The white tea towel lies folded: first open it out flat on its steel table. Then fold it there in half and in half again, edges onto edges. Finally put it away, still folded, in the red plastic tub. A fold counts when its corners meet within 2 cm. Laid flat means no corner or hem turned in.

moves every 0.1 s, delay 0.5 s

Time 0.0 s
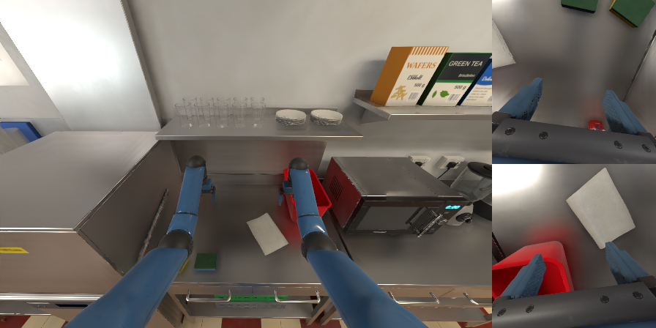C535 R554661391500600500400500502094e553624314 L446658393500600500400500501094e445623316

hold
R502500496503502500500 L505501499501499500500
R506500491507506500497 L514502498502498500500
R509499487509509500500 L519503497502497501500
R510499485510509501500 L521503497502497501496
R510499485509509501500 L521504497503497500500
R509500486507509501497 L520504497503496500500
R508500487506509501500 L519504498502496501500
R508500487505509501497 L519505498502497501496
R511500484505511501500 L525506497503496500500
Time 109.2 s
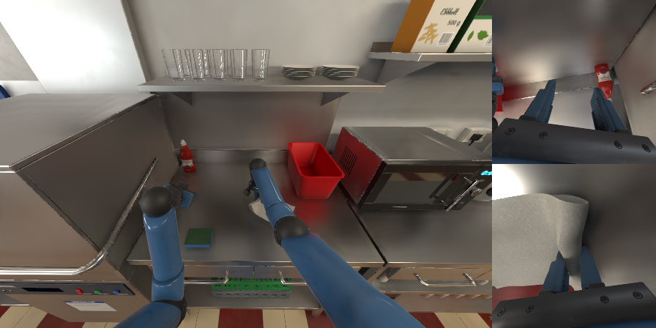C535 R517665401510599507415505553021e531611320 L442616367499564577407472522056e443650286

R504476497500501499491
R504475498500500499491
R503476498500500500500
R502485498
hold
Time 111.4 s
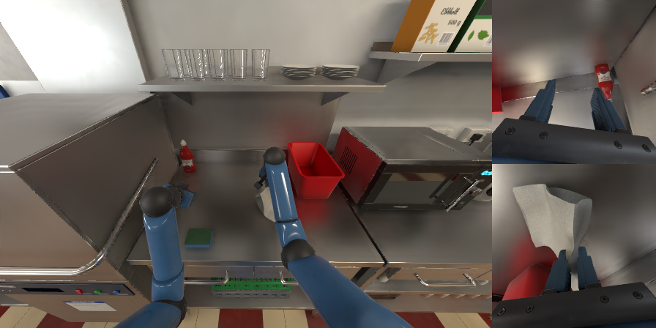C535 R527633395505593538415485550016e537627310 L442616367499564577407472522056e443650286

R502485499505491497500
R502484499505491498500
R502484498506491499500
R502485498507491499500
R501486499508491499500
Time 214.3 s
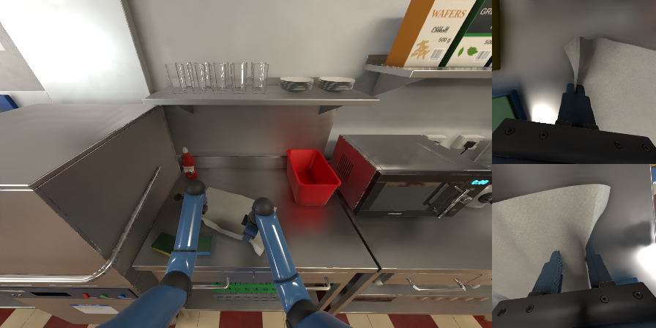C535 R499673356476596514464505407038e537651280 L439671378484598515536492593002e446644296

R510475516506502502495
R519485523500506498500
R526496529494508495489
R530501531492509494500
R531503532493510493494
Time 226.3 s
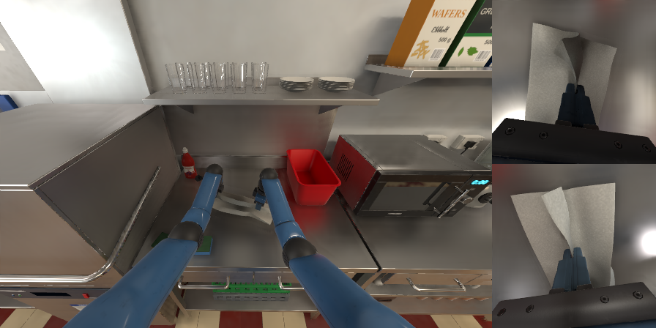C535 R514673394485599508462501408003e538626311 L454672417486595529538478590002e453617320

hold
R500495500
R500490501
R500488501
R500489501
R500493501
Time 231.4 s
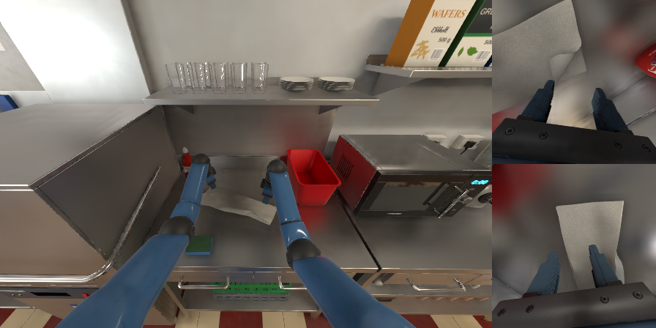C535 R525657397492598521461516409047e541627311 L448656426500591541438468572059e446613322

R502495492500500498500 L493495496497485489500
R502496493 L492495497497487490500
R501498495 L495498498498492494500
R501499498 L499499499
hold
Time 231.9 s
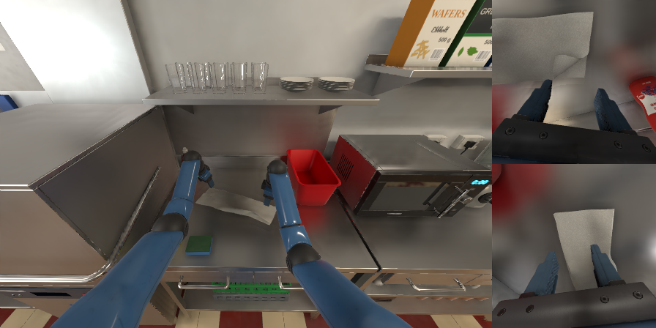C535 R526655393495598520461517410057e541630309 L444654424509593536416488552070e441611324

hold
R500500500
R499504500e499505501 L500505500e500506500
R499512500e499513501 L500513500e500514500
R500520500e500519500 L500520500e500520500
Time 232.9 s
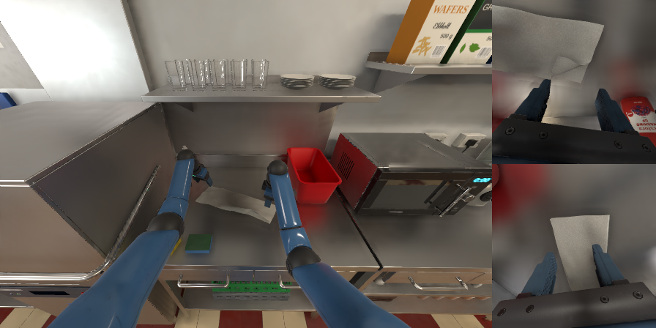C535 R527654391497598520461517409057e541630308 L441653423514593535408500538070e438609324

hold
hold
L500500500
R499500500500500500493 L500500500500501500496
R490500500499500500500 L502500499501505503500
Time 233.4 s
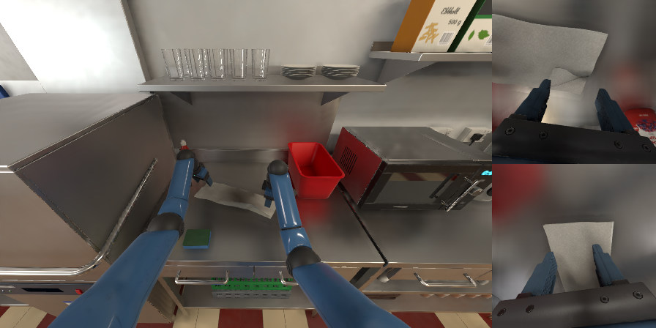C535 R527654390497598520461517409057e541631307 L441652423514593535408500538070e438611323

R479499500498500501486 L504501498503511508492
R473498501498500502500 L505501498503515510500
R473498501497500503492 L504501498503515510489
R473498500497499503500 L504501498504515510500
R473498500498500503493 L505502498504515510496
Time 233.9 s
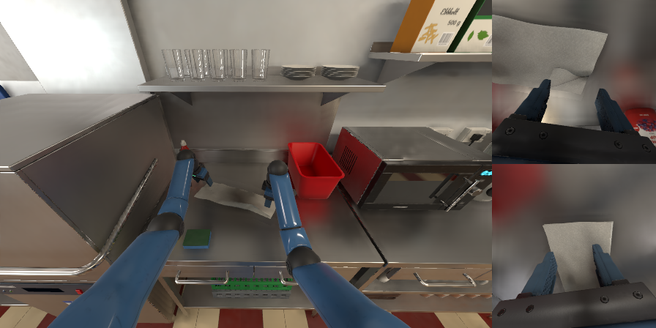C535 R526654390497598520461517409057e541631307 L441653423514593535408499540070e438611324

R472498501498500503500 L505501498503515510500
R473498501497499502493 L505502498503515510496
R473499500497499502500 L505501498503515510500
R473499500498500503493 L504501498503515510496
R473498500498500503500 L504502497503515510500
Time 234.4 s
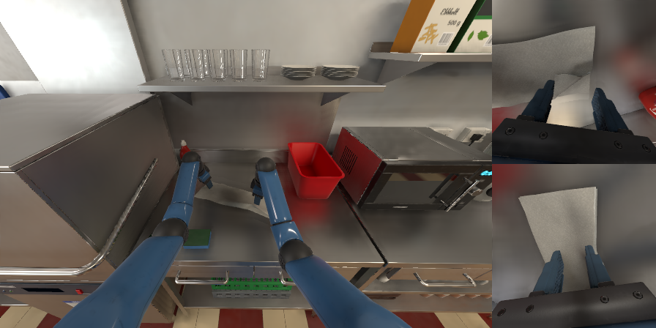C535 R512653391492599515461511409030e535627310 L444654422507592538425480563055e441615321

R473498500498500502495 L505502497504515510500
R475500501498500502500 L504503498504514509500
R479504500498500502500 L503504499503512508500
R487512500499500502500 L502507500501507505500
R495521500 L501510501500502502497
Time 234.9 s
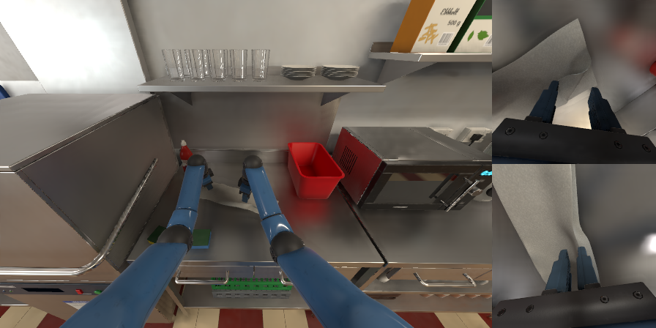C535 R496653391488599510461505408015e528620313 L446655421501591542451464579047e445620319

R499526500 L501512502
R500525500 L500513502
R501517500 L497508508501500500500
L495502516502500500500
L494500520502500500500
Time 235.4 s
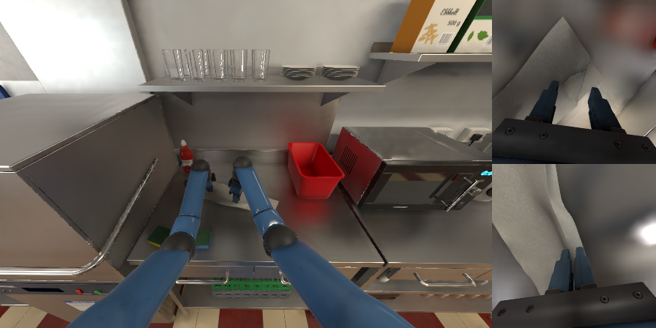C535 R486657392485599507461500408010e523615315 L448657420498589546474455585047e447625315

R500501500 L494500522502500500500
L494499521504500500500
L493498521506500500500
L493497521510500500500
L494495521513500500500
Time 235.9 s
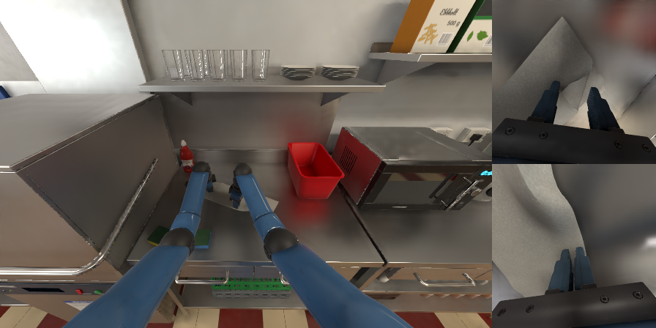C535 R486665392484599507461500408010e524617314 L447662426498588548474453585044e446622318

L495491517512500500500
L496486513509500500500
L499481506503499499500
L500478500497497497503
L501484494494493494500
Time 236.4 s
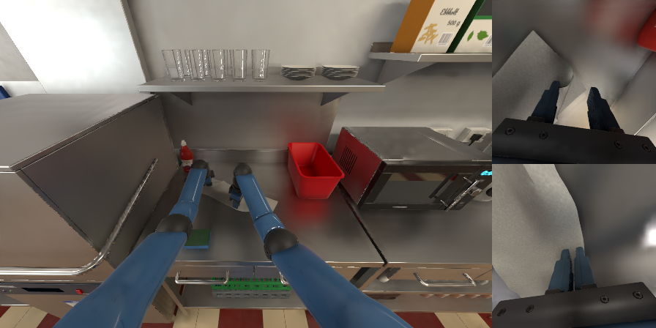C535 R486665392484598507461500408010e524617314 L444661437498581558474443578044e445612323

L502494490493489491504
L503498488493487490500
L502497488494487489504
L502499487493487489500
L502499487493487489500
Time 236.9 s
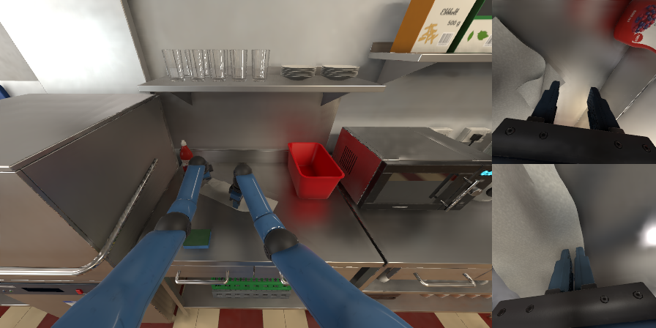C535 R486665392484599507461500408010e524617314 L442651441498578563470439573044e444611324

L502498488493487489500
L502499487493487490504
L502498487494487490500
L502499487494487489500
L501499488493488489500
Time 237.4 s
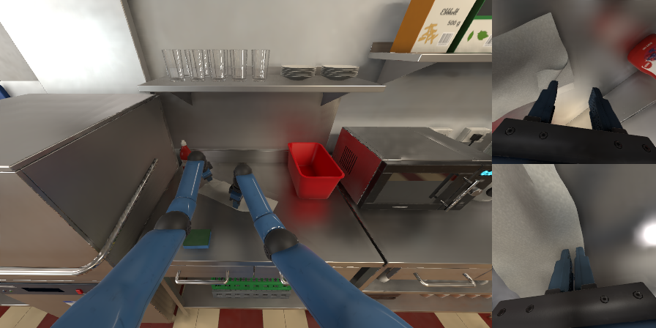C535 R486665392484599507461500408010e524617314 L444650434500585552441458569050e444610324

L502499488493488489503
L502498487493487489500
L502499487493487489500
L501499492496492493500
hold
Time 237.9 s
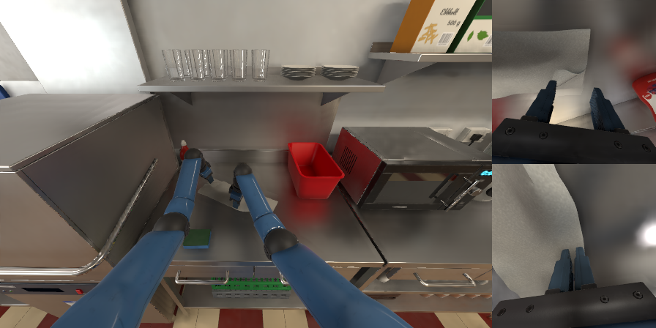C535 R486665392484598507461500408010e524617314 L444650427507590542419480555054e442611324

hold
L501499500
hold
L501505499498501501494
L502517496494504502500
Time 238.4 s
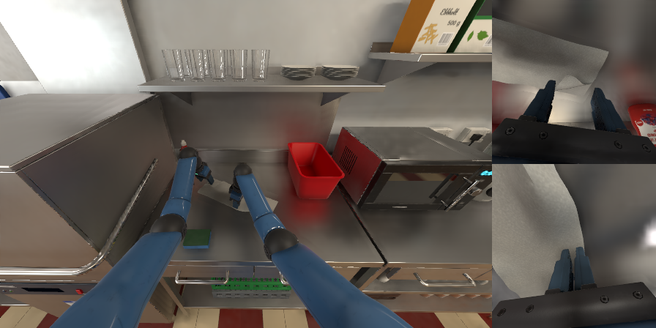C535 R486665392484599507461500408010e524617314 L445649422515593535408500539057e440612323

L504526493492506504490
L504528493492505504500
L503524496494504503500
L501520498
R500502499 L499514496498499501500
R500502498500499500500 L495508490495494503500
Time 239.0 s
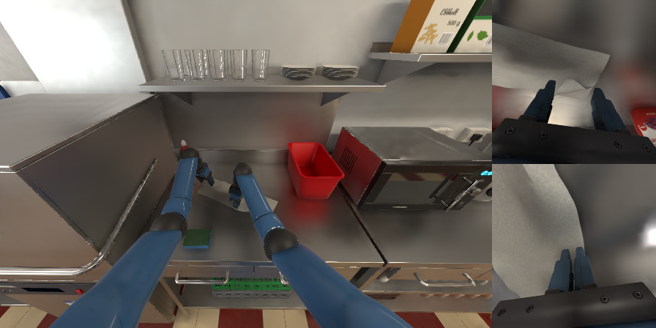C535 R486665392484599507461500408010e524617314 L446652421514594530409500541055e441610324

R501502495 L494503484491491504500
R502502489500498500500 L496503480490493504500
R502502486500496500500 L498503478490495504500
R502502485500496499500 L499502477490495504500
R503502484500496499500 L499502478491495503500
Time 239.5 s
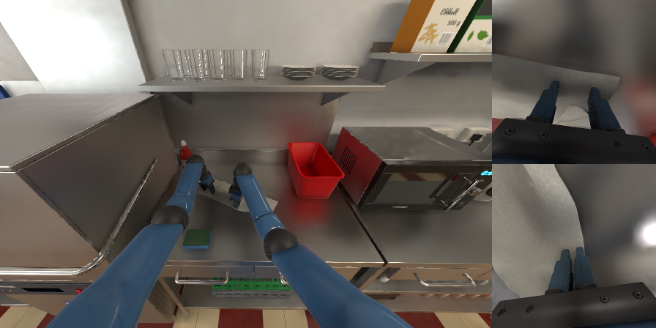C535 R486665392484598507461500408010e524617314 L447665418511597520411500546047e442605326

R503502484500496500500 L500502479495496501500
R503502484500497500500 L501502478498496500500
R502501483500496500500 L500502477499496500500
R502501485 L500502481499497499500
R501502492500498500500 L500502489
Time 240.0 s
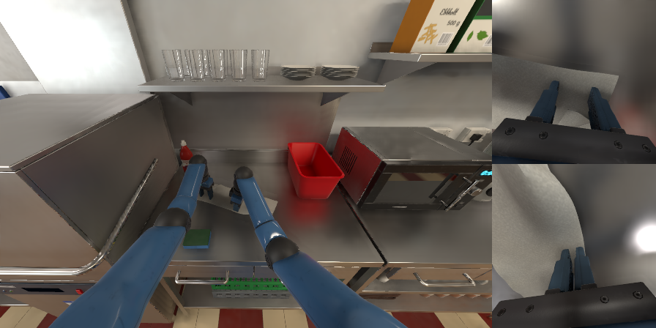C535 R487665386484599507466501406010e524624310 L445666408501600505406499534047e444608325

hold
hold
L500502500500500500500
R500502500498501497500
R502502499496501491500
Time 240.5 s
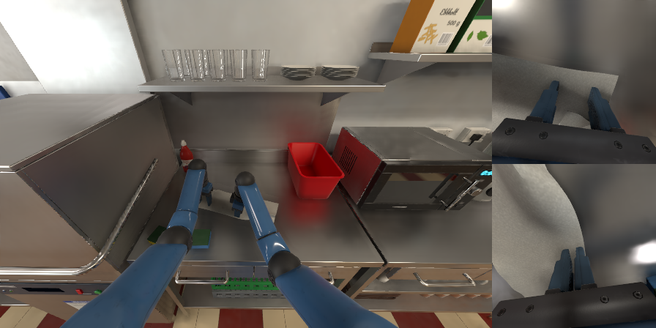C535 R488665378484598507472502404010e526632303 L445666397500600500404500527047e444621318

R505502497495501489500
R508501497496501492500
R511500496498501497500
R513500496501500503500
R514499496502500506500
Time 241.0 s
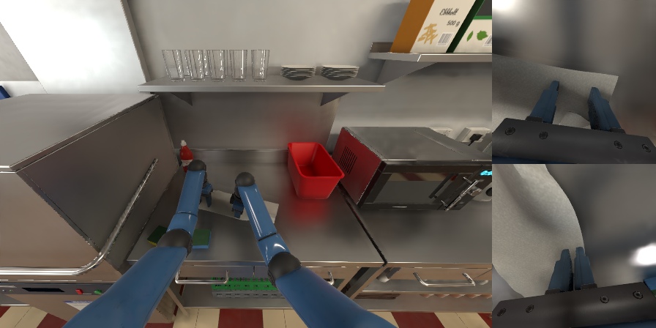C535 R488665378486599506473502404010e526631304 L444666396499600501404499527047e444622317

R514499496501500506500
R513500496501500506500
R513500496502500506500
R514499495502500506500
R514499495501500506500
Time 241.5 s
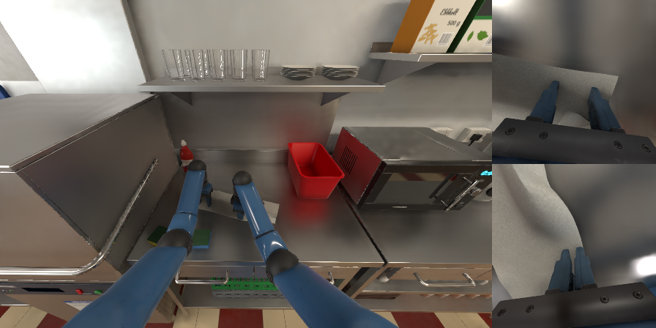C535 R493666375495600502472500404010e525630304 L445666396500600500404500527046e444622317

R514500496501500506500
R514500496502500506500
R512500497502500505500
hold
R501500500
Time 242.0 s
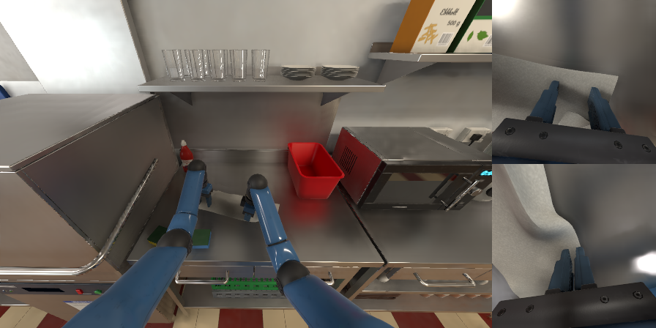C535 R501665373483598505472500404010e533638299 L445666396500600500404499527046e444622317

hold
hold
hold
hold
hold
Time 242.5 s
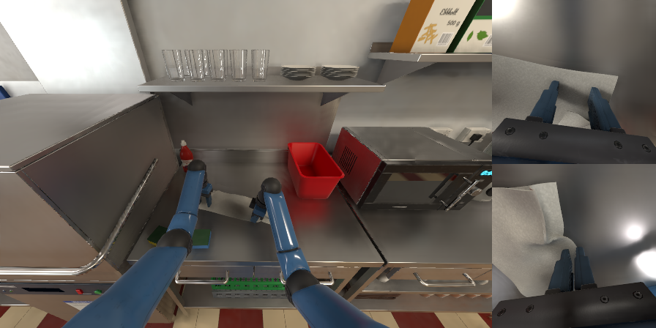C535 R507665371474596508472501404010e539642296 L444666396500600500404499527047e444622317

R504500498500500501500
R509500497500500502500
R511500497501500503500
R511499497501500503500
R511500497500500503500
R511500497501500503500
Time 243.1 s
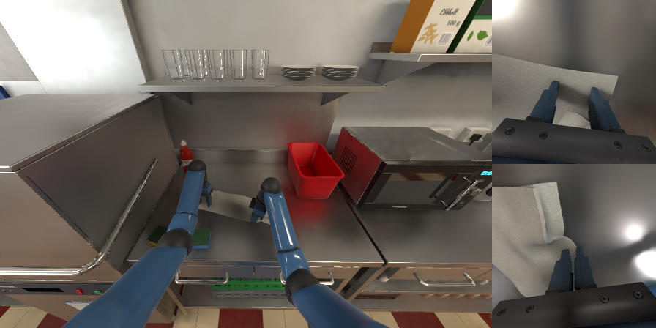C535 R507665371474596508472500404010e539642296 L445666396500600500404499527046e444622317

R510500497501500503500
R511500497500500503500
R512500496500500503500
R511500497501501502500
R510500497501500502500
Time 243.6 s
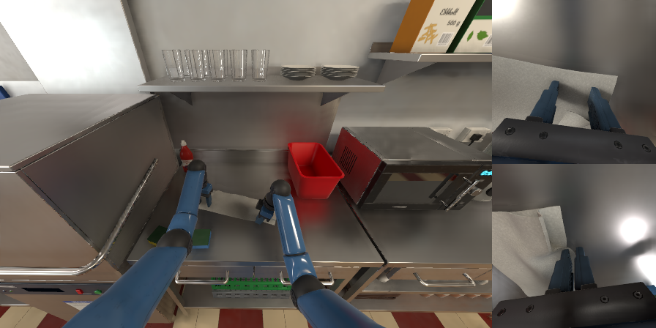C535 R513665369468594509472500404010e543644293 L445666396500600500404499527046e444622317

R509500497501500502500
R506500498500500502500
hold
R500500501500500500500
hold
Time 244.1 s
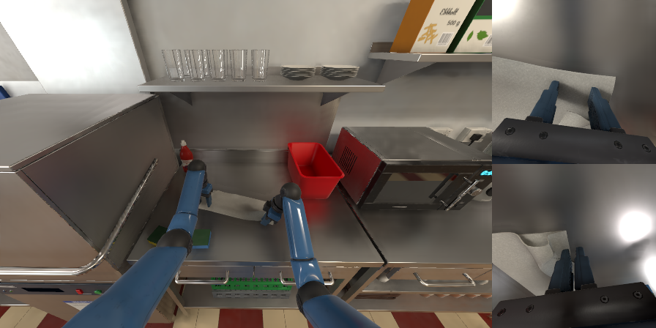C535 R519664367463592511471500404010e547647290 L444666396500600500404499527046e444622317

hold
hold
R500492498504500502500
R501484497508500504509
R504482500508500503500
